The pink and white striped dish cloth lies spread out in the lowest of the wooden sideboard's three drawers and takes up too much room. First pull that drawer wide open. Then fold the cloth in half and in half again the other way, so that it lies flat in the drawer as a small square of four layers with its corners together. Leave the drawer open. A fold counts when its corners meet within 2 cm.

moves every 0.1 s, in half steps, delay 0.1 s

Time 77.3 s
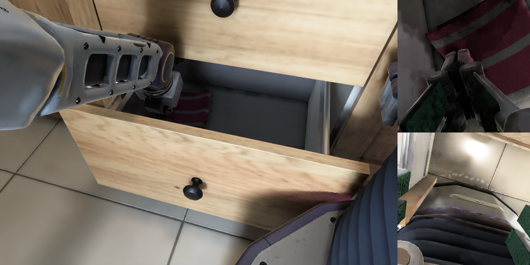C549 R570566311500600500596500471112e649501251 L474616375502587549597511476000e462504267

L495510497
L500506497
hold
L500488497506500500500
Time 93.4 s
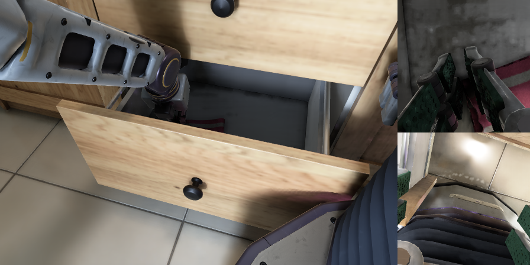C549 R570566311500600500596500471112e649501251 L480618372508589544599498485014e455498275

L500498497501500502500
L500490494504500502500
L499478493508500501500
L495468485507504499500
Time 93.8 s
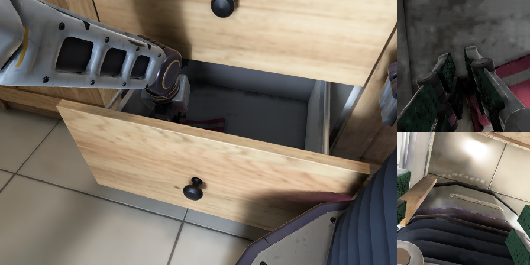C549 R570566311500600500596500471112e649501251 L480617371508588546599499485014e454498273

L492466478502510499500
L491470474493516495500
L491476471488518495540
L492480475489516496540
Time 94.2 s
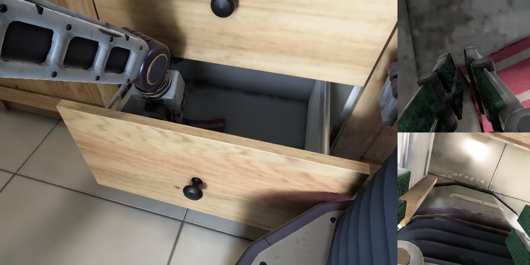C549 R570566311500600500596500471112e649501251 L479611366514589544597497477015e446493270

L493484480492512497540
L496490490495506497527
hold
L502496499
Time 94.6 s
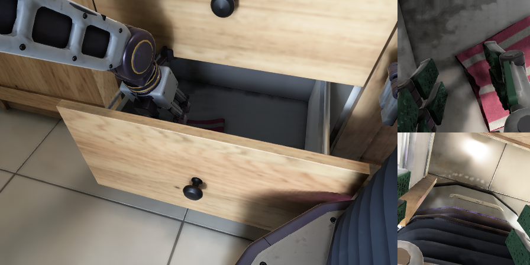C549 R570566311500600500596500471112e649501251 L477609363518591538595493470054e439487273

hold
hold
hold
L500496500502504506500
L500496500505508512500
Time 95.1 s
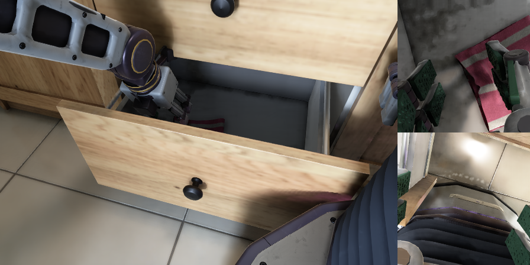C549 R570566311500600500596500471112e649501251 L477609363518591538595493470060e439487273

L501496502509512516500
L501494502511514519500
L500494503512516524500
L500494503514520528500
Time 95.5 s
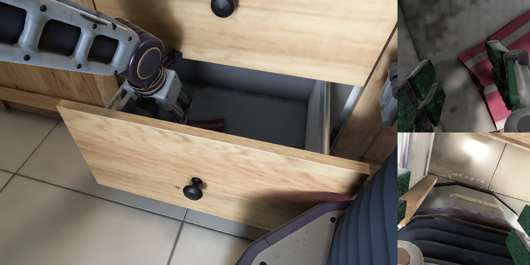C549 R570566311500600500596500471112e649501251 L477609363511590542593506462060e440488271

L500494503514520528500
L498494501511518528500
L500494500509520529500
L500492500508520530500
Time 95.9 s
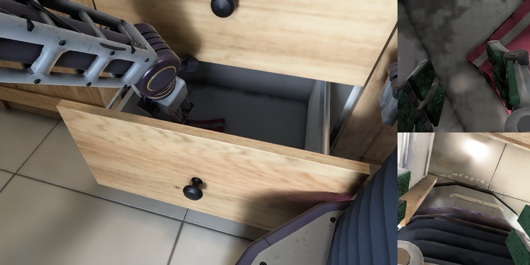C549 R570566311500600500596500471112e649501251 L477608364500587549583527451060e443492267

L499494498505520530500
L497494497502520530500
L498492494501518528500
L499492493498520528500
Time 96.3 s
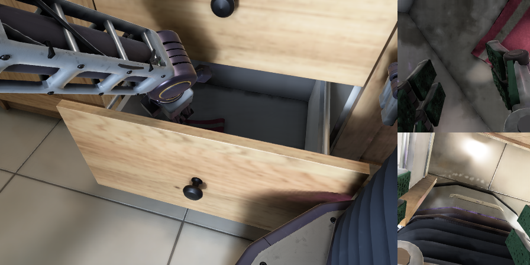C549 R570566311500600500596500471112e649501251 L477608364489584553566547441060e445493267

L498492489492520528500
L497492487488520526500
L494490481483520523500
L495490476479520518500
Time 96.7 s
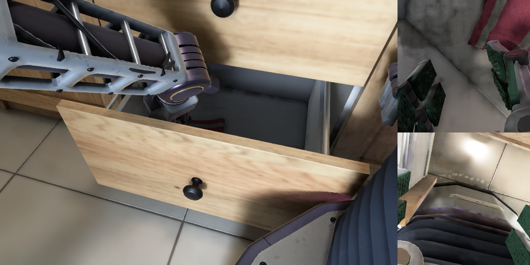C549 R570566311500600500596500471112e649501251 L476607361479583552545555430060e445493269

L495488473472516511500
L494488468467510502500
L492486470467504492500
L494486468467498486500
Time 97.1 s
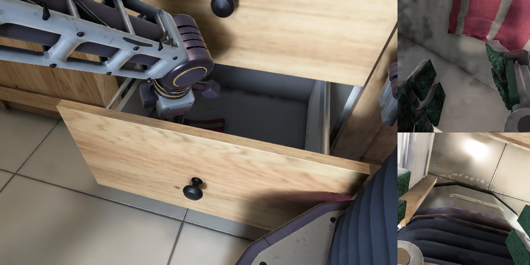C549 R570566311500600500596500471112e649501251 L475605355477590537531543415060e441488273

L495478470470492481500
L496468471473488478500
L496438477476486478500e459448511
L499410480480484480500e450430512
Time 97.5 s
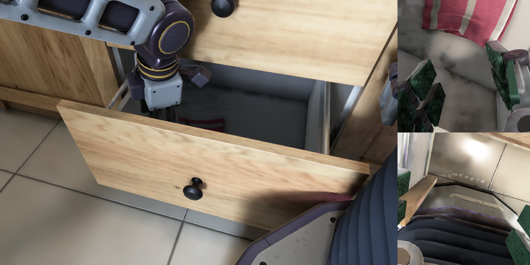C549 R570566311500600500596500471112e649501251 L473601349488598516539519410060e435481275

L497394487484488485500
L501394492488492489500
L503396500492496494500
L504402505493498495500
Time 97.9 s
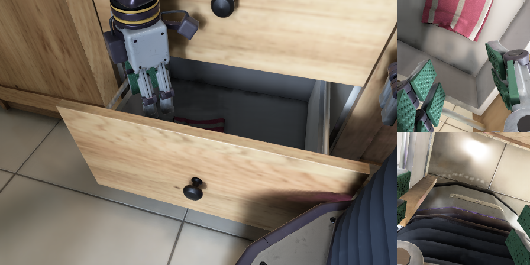C549 R570566311500600500596500471112e649501251 L473581345498600504548504412060e424465278

L504422510
L504444510
L504470507499500498500
hold
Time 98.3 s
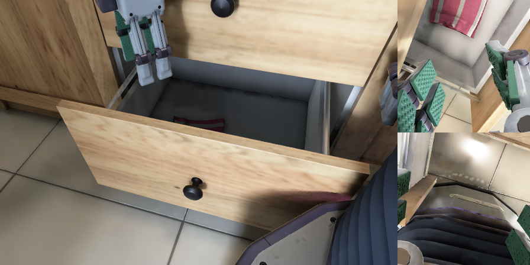C549 R570566311500600500596500471112e649501251 L473564347499600501548501412060e420453280

L500496500
hold
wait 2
L500496500500500500540
L500496500500500500540
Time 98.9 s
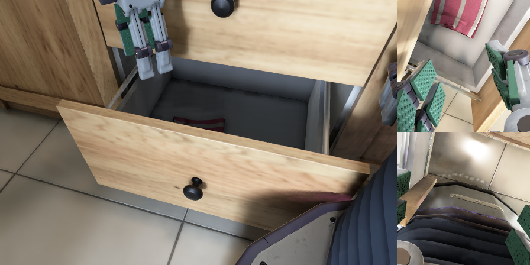C549 R570566311500600500596500471112e649501251 L473563347500600500548500412060e420453280

L500496500500500500540
L502496499501500502536
hold
hold
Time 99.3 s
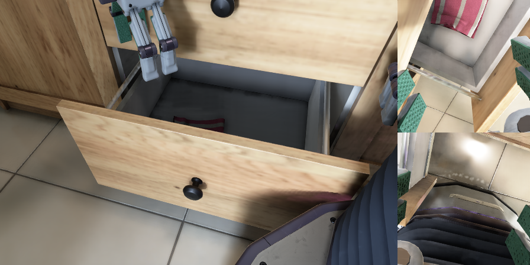C549 R570566311500600500596500471112e649501251 L473563347500600500548500412111e420453280

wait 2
L498494501500500500460
L498494501500500500460
L500496500500502500460
L502498499500502500460
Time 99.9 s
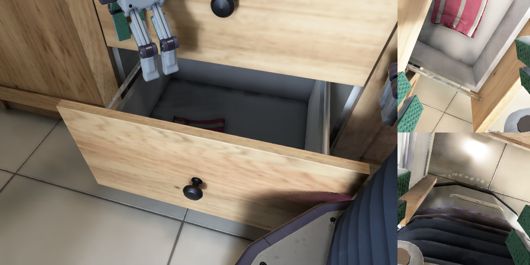C549 R570566311500600500596500471112e649501251 L473563347500600500548500412105e420453280

L502496499500500500472
L500496500
hold
hold
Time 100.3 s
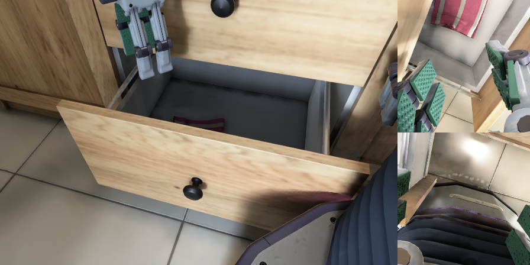C549 R570566311500600500596500471112e649501251 L473563347500600500548500412060e420453280

L502506499501502502460
L501524502505504503460
L503550503510508505464
L502574506512510508500
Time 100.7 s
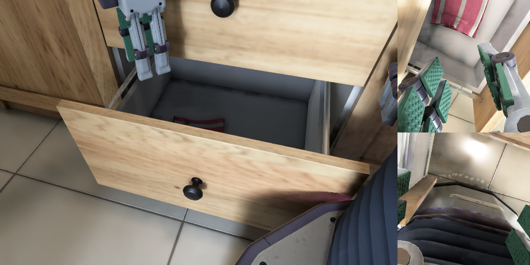C549 R570566311500600500596500471112e649501251 L473566348499600502546502411034e421455280

L504592507516512510500
L504600510519512510500
L505600515523510512500
L506598519526504512500
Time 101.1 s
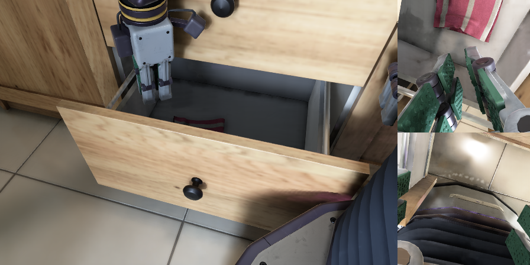C549 R570566311500600500596500471112e649501251 L474585350493599512538514409016e427470278

L508578522529496506500
L509550526533486501500
L508530528531480497500
L508522528529478491500
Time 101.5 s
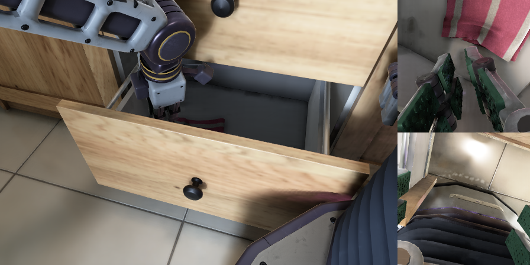C549 R570566311500600500596500471112e649501251 L475603355488594531540534415016e437484274

L507518526525476486500
L507516523521474482500
L504512520519472479500
L505512515514472477500
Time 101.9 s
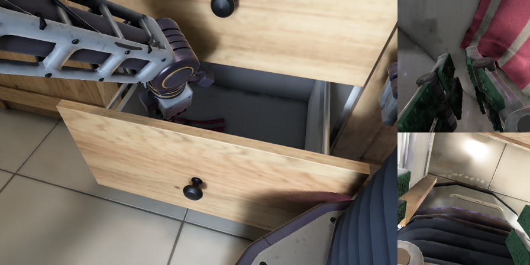C549 R570566311500600500596500471112e649501251 L477608361490588546557543430016e443492269

L505510512510474475500
L505506512508476472500
L502504509505476472500
L505502509504476470500
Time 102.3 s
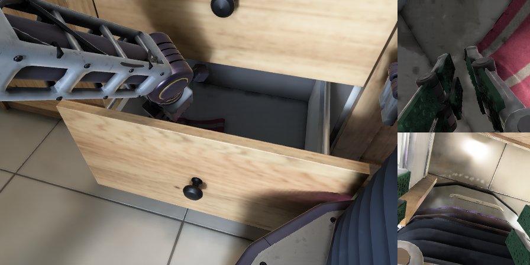C549 R570566311500600500596500471112e649501251 L478611365497586551577534447016e447496265

L504500510502476472500
L505500512499476472500
L505502512499478472500
L505502512498478473500
